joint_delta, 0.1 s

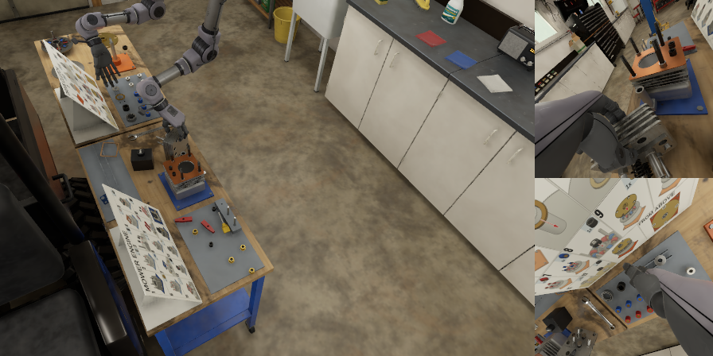R joints 1 5 99 46 -97 97, 411 -133 172, 0 97 -22, 0 -22 -97, 29, tips 55 104 75, 30 144 97, 5 153 102, -20 144 98, -44 122 85. L joints 4 -9 76 -41 -98 118, 372 306 96, 0 -1 -100, 42 -91 1, 38, tips 15 -21 124, 23 -73 125, 5 -74 125, -12 -41 59, -27 -39 53. Torso joints 682. Base. Camera 926 1319 1256, -47 -40 -78, -72 68 9

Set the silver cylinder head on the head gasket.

Rt500500500i500500500m500500500r500500500l500500500 L500499501499499500485t503468490i499518495m500518494r500498498l500499499
